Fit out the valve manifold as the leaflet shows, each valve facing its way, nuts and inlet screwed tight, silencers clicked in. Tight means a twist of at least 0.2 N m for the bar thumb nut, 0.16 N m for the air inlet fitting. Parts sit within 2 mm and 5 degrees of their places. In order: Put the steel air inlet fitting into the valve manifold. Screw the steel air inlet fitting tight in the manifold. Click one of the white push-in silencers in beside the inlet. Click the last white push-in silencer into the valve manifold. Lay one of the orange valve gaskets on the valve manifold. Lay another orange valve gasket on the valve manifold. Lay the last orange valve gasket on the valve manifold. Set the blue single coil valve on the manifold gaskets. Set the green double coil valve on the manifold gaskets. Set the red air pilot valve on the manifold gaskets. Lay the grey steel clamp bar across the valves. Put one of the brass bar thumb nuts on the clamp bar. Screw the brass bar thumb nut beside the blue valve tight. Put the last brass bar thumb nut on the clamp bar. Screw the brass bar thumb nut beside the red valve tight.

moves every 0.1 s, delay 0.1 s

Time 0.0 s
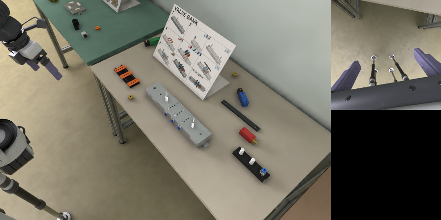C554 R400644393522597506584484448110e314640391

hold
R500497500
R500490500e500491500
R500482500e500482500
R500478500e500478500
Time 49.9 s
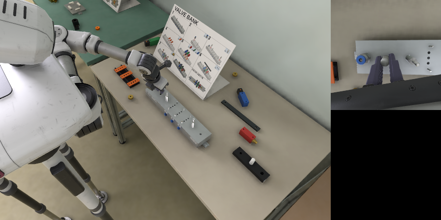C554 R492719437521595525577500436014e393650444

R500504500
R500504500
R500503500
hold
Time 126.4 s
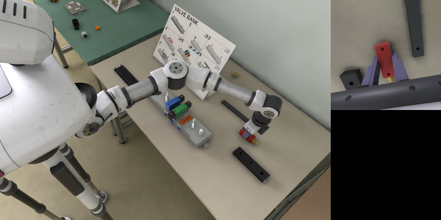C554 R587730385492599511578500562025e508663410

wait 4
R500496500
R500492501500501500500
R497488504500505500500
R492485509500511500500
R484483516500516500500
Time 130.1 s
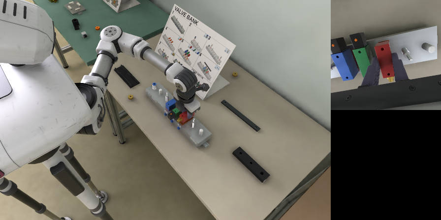C554 R522715400510599508562500421025e445655452

R500501500
R500502500500501499500
R499504500
R499504500
R500504500
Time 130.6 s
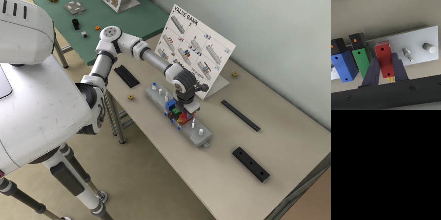C554 R522716400511599508561500421025e444656452

R500504500
hold
hold
hold
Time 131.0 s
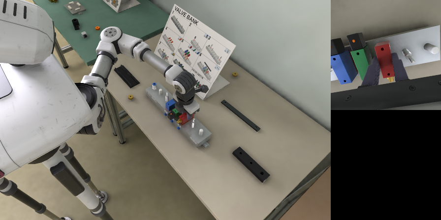C554 R522717400510599508561500421025e444656452

R500501500
R500503500
R500504500
R500503500
hold
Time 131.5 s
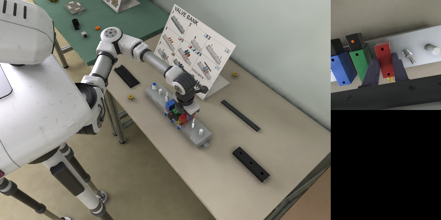C554 R522719400510599507561500421025e444657452

hold
R500501500500500500515
R500501500500500500506
hold
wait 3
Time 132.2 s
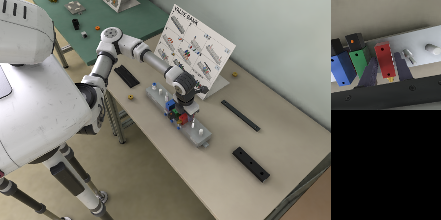C554 R522719400510599507561500421031e444657452

hold
hold
R500497499
R499493499
R499490499
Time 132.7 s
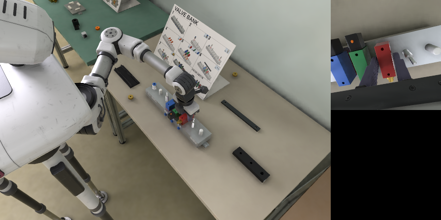C554 R522718400510599507561500421031e444656452

R499489500
R501486500500504500500
R503485501500508500500
R507487504500512499500
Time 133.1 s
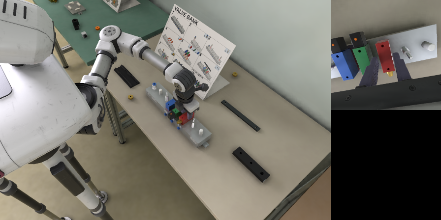C554 R522713400511599507558500418031e444654452

R512491507501515498513
R523495509502520496500
R533499511503525495500
R544503511503529495500
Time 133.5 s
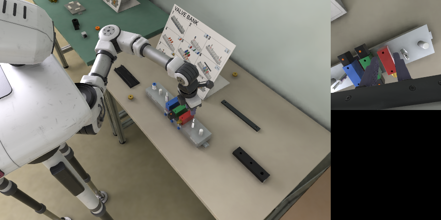C554 R529709403516599506535499406031e446655452

R551506511503531496500
R554509509502531496500
R555510508501530496500
R555510506500529497500
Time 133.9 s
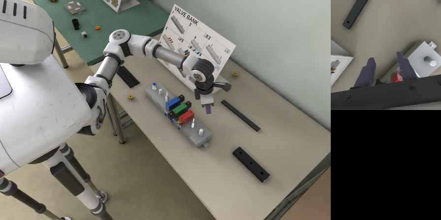C554 R550712408523597500491502400044e458661449

R554511504499528497500
R554513502498528497500
R553513502497528497500
R548514501496526497500
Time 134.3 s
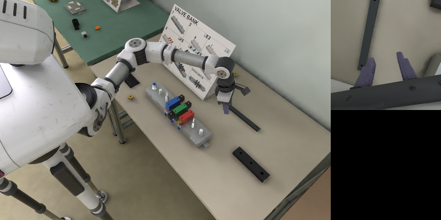C554 R573717409523596487451500413044e475668442

R541514500496523497500
R529513499497518496500
R517511499498513496500
R508507499499507498500
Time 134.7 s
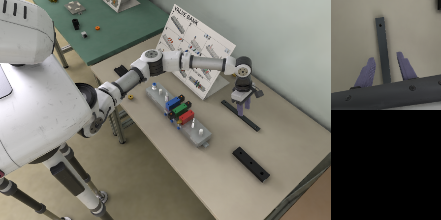C554 R588723409521594475427499432044e486673434

R503504499
R501502499
hold
hold
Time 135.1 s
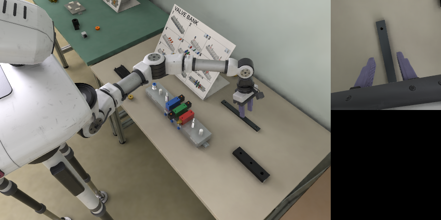C554 R590725409521594474424499435044e487674434

R502508498
R503515496500501500500
R504516495
R503513496
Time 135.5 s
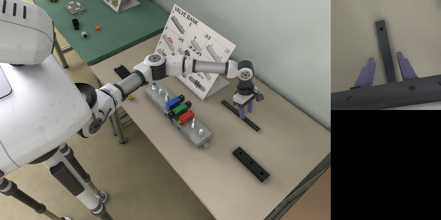C554 R591729408521594474423499436044e488676432

R502512496
R502511497
R502507498
hold
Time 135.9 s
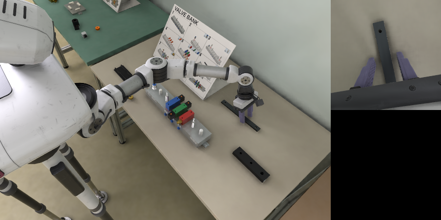C554 R592734406521594474423499436044e489678431

hold
R500500500500500499460
R500500500500500500460
R500500501500500500460
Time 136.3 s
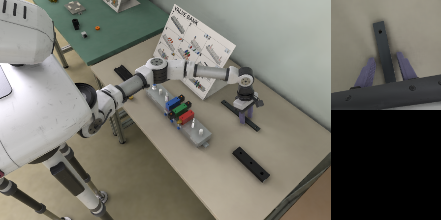C554 R592734406522594474423500436044e489678432

hold
R500500500
R500500499500500500466
R500500500
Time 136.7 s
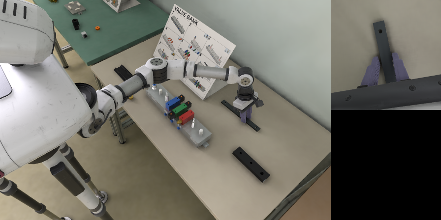C554 R592734406522594474423500436021e489678432

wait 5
R500497500
R500492500
R497483498
R494477497
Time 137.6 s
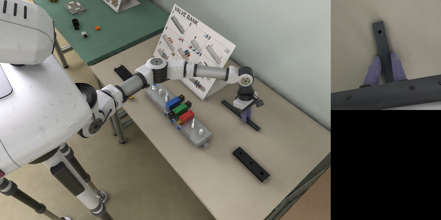C554 R592732406522594473423499436021e489677432

R491476496
R490481495
R494489496
R498495499
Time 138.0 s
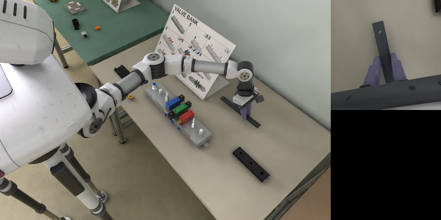C554 R588723404522594474423500436021e486673435

hold
hold
R495490498
R488480495501501500500
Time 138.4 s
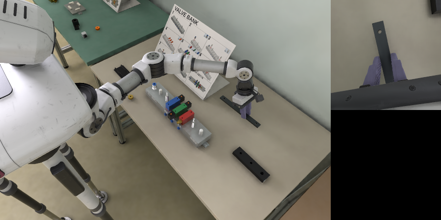C554 R587722404522594473423500436021e485672435

R475474492
R464474489500501501500e475493519
R456477490
R452481491
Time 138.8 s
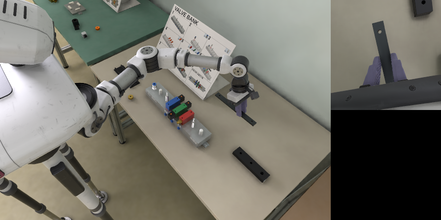C554 R576712401522594474423500437021e475669442

R449486494500501500500
R448488497
R447491500499501501500
R447493501
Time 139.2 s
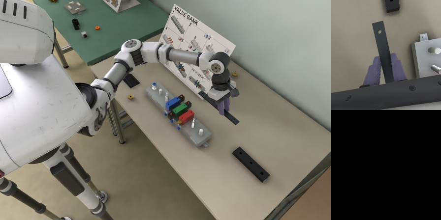C554 R555706398522594474422501437021e458668450

R447495503500502501500
R448496505
R451498507
R456500507
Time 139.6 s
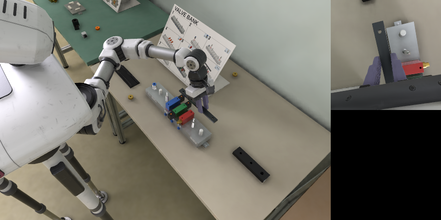C554 R533705400521594473421500438021e438669454

R466502506499501500500
R477504504
R488504502
R496503501
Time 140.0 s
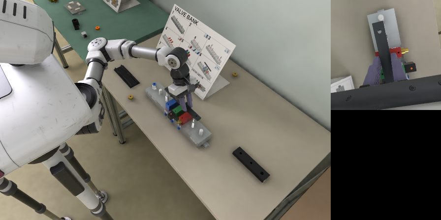C554 R520706402522594472421500439021e426672454

hold
hold
hold
R500500500
R500501500501500501500
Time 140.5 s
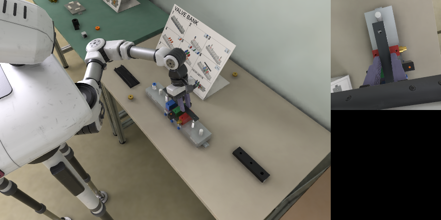C554 R520706402521594472421500439021e426672454

R500503500
R500503501
R499503501
R499503500
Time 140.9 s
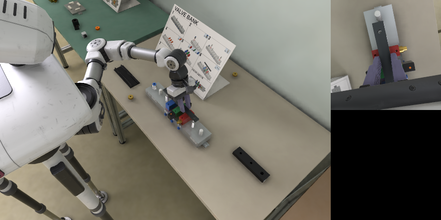C554 R520708402521594473421500439021e427672454

R500504500
R500503500500500500500
R500502500
hold
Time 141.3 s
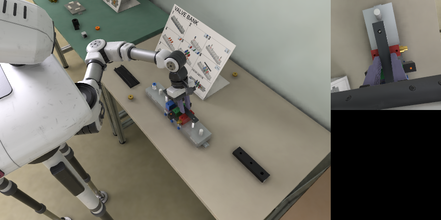C554 R520710402521594472421500439021e426673454

hold
hold
R500501500
R500504500
R500506500
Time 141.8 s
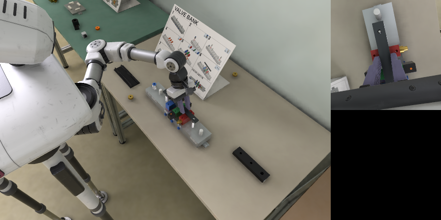C554 R520710402521594472421500439021e426674454

R500506501
R499505501
R499505500
hold
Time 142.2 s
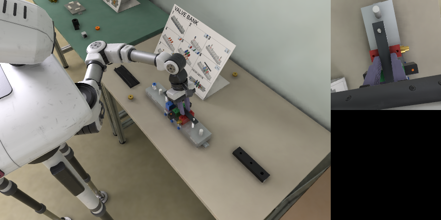C554 R520713402521594472421500439021e426675454

R500501500
hold
hold
R500500500500500500515
R500500500500500500512
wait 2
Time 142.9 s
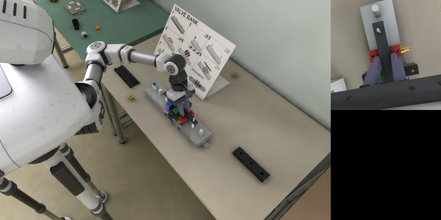C554 R520714402521594472421500439021e426675454

hold
hold
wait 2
R499496502
R496490504500499500500
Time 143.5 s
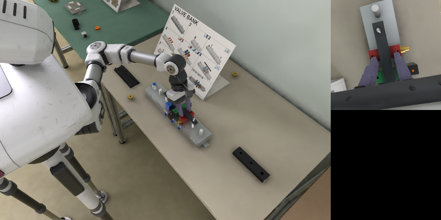C554 R520714402521594472421500439033e426675454

R488484509502493502500
R479482514504485505510
R469483520506478506500e471477497
R460487525508473507500e459478495
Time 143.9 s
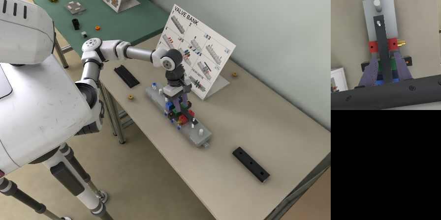C554 R513707407520596479431499428033e417668453

R455493528508471506500
R454498528507471505500
R454503527505472505500
R454507526503472504500
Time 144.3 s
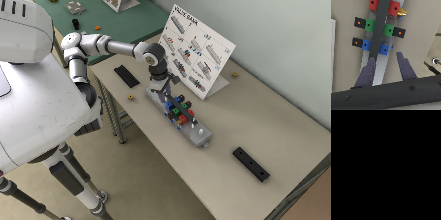C554 R492705420517599499471504404043e397661447

R454511526501472504500
R455514525499472505500
R456517522497473505500
R456520520496474505500
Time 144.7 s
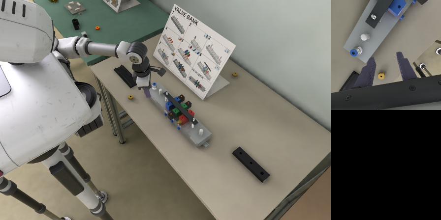C554 R475710429511599504507503400043e377662437

R459523518496475506500
R465524515496476506500
R475522510497481504500
R484518506499486503500
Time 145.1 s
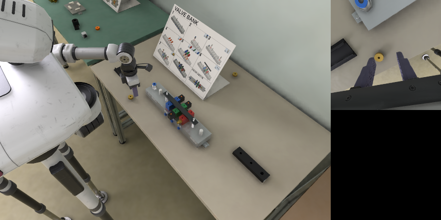C554 R459719436502600500542499409043e366665428

R492512503500492502500
R498506502
hold
R500500500
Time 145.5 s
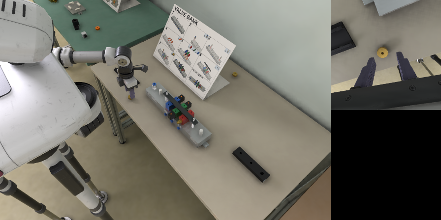C554 R456724437500600500551499414043e365665427

hold
hold
R499508502
R498515504
R498516504
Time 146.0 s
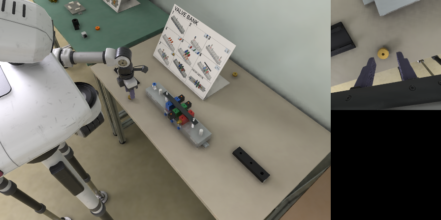C554 R455728438500600500551500414043e365667427

R499514503e501509500
R500513501e499510499
R500512500e501508500
R499507500e499504499
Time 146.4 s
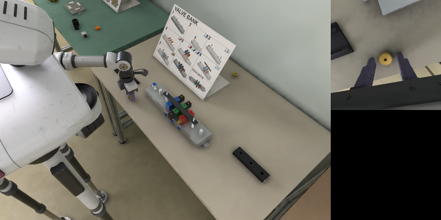C554 R455733439500600500550499414043e365670426

hold
hold
R500500500500500500460
R500500500500500500460
R500500500500500500460
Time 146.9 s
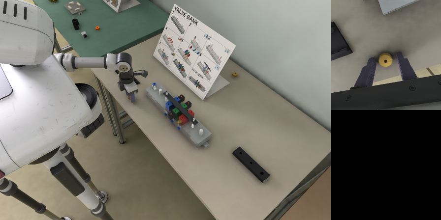C554 R455733439500600500550499414043e365671426

R500500500500500500463
hold
hold
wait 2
R500496500
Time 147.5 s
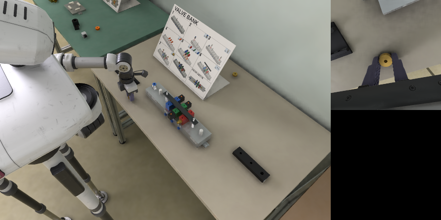C554 R455733439500600500550499414024e365671426

R501492500
R502485500500498500500
R503480499500497500500
R505479499500496500500
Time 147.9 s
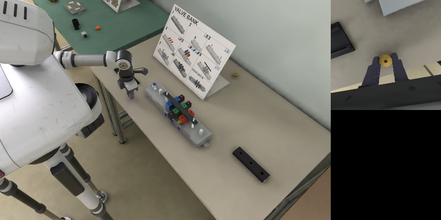C554 R456727439501600500553500415024e365668427

R506482498500496500500
R504489499
R502496499499499500500
R500500500
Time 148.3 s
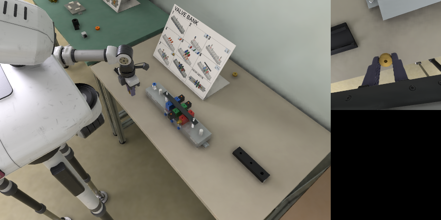C554 R457722438500600500556499417024e367665428

R500501500500500500500
hold
R501498500500499500500
R507490498500496500500
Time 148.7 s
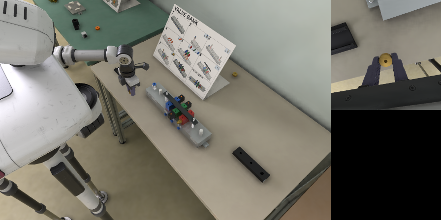C554 R457722438500600499556499417024e367665428

R515480496500492500500
R524474494500488500500
R531473492500484500500
R536476491500483500500
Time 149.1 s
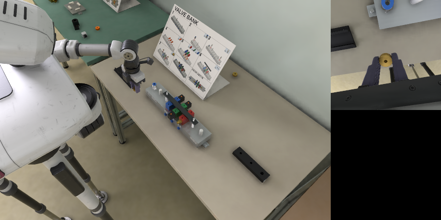C554 R467713436500600500570500428024e376658435

R538480490500483500500e539483523
R538484490500482500500
R537487490500482500500
R537491491500483500500
